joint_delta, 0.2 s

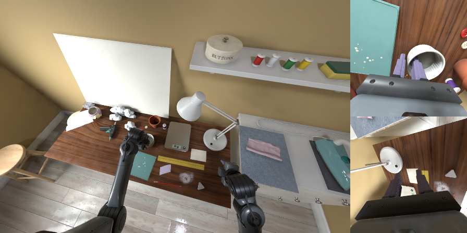R joints -17 8 -8 134 -14 -89 -65, 395 -202 121, 47 0 -88, -88 0 -47, 40. L joints 1 -2 10 98 -17 -96 -83, 445 279 -18, 5 0 -100, 100 0 5, 20. Torso joints 544. Base. Camera 228 16 784, 52 12 -84, 23 -97 0

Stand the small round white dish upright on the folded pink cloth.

L500500500500500500500480 B500500500
